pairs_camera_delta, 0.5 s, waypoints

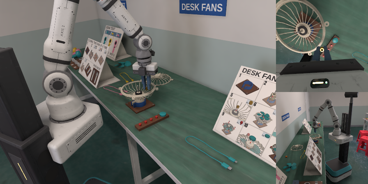R 44 -27 1003, 11 88 46, 92 9 -39, 12. Base. Camera 603, -11 -88 -46

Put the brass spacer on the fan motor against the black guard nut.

position x=-50 y=-35 z=+77 rotation rx=+0.4 ry=-0.2 rz=+0.2 grip=-12 | base forward=+0 left=+0 turn_left=+0.0
